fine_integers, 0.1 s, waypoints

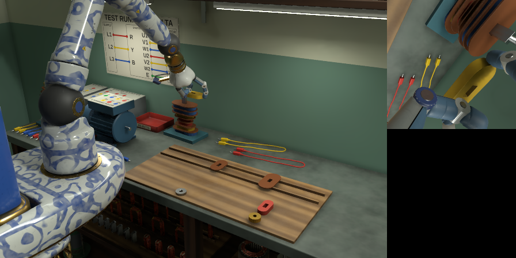R 613 15 202, 49 6 -87, 87 8 49, 74, tips 0 28 103, 49 24 147, -47 22 147. Base. Camera -528 -857 693, 73 55 -39, 59 -81 -3
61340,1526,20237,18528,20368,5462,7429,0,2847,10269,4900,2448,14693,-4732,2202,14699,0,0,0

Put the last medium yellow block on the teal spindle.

64669,7181,22000,19169,19478,5250,5971,0,2849,10197,3386,2119,14612,-3185,1865,14614,0,-8,2
